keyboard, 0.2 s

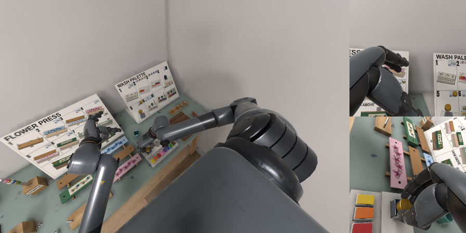R -158 673 278, 0 100 0, -97 0 -24, 18, tips 16 29 124, 25 64 125, 6 63 125, -13 40 60. L -305 462 319, 24 65 72, 79 30 -53, 96, tips 17 13 122, 29 -106 123, 6 -107 125, -18 -107 121. Base. Camera 1535, 0 79 61, 100 0 0

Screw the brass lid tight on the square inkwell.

R> a1 s1 e20 x15 ring 0 0 -2
